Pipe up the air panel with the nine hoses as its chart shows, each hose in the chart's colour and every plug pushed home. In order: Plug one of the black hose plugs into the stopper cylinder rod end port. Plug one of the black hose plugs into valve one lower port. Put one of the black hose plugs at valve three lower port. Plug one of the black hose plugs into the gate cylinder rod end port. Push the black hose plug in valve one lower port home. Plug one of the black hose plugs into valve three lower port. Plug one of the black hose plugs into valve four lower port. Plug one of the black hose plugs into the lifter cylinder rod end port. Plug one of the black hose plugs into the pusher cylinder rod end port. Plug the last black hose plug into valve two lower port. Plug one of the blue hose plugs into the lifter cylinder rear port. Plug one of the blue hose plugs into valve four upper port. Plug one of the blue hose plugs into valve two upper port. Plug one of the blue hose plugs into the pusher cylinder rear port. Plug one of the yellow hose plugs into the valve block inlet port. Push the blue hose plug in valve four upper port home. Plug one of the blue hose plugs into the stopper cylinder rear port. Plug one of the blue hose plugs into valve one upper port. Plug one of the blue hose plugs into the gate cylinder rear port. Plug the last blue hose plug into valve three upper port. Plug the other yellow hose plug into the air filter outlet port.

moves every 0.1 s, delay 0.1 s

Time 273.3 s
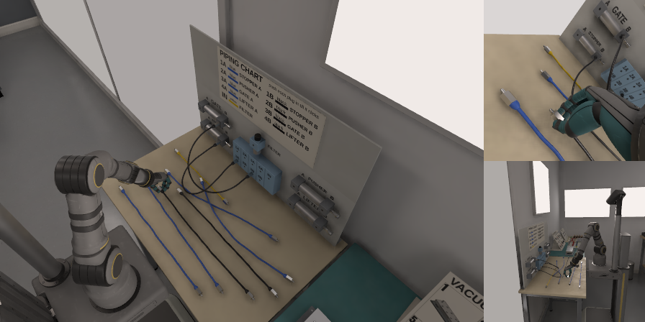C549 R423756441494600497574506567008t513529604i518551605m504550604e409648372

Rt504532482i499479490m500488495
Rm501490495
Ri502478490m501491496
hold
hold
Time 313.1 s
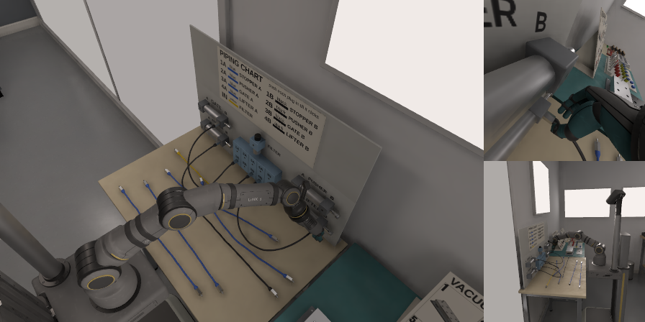C549 R558738389512594531567515428020t513523604i518555605m503556605e459674368

R484487484500505501500
R483488482500509502500
R484491482499514503500
R485493482499518504500
R485495482498521505500
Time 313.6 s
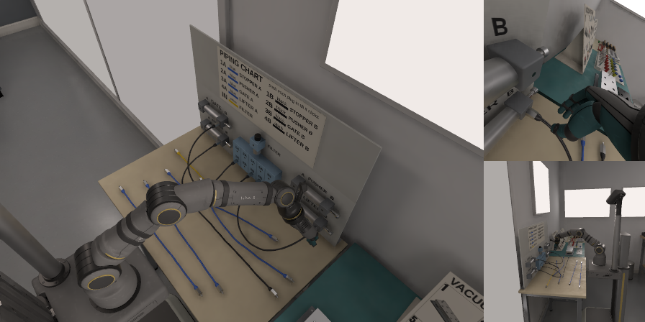C549 R552734382513595530559516421020t513523604i518555605m503556605e455667367

R485496482498522505500
R486496483498523505500
R486497483499523505500
R486497484499523505500
R487497484499523505500
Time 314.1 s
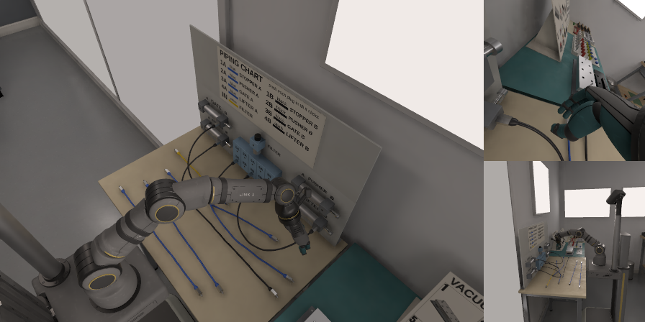C549 R546732375515596523528518406020t513523604i518555605m503556605e454667368

R486497484498523505500
R486498483498523505500
R485499482498523505500
R486500482499524505500
R486504481499524506500
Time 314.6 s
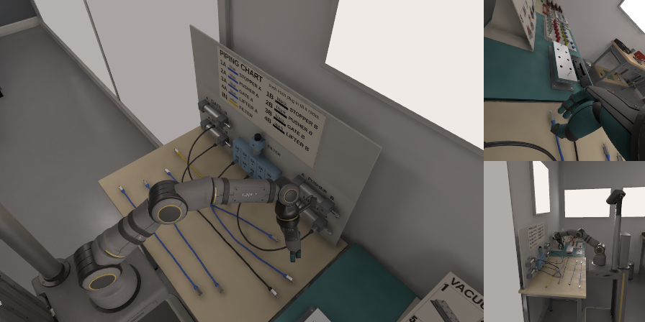C549 R540732368516597517499517401020t513523604i518555605m503556605e455669369

R486507481499524506500
R486511481498523506500
R486513481498523505500
R486515481498523505500
R486516481499523505500
